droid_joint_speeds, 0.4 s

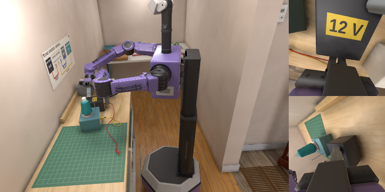R joints 101 3 50 52 13 -65 19, 591 83 102, -14 70 -70, 15 -69 -71, 0. L joints 92 30 77 101 -62 -93 120, 467 65 48, -1 0 -100, 37 -93 0, 10. Torso joints 757. Base. Camera -46 1185 770, 18 -85 -50, -98 -18 -5

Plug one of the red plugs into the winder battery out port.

[0.00, 0.00, 0.00, 0.00, 0.00, 0.00, 0.00, 1.00, 0.00, 0.01, 0.00, -0.03, 0.00, 0.01, -0.04, 1.00, 0.000, 0.000, 0.000, 0.000]
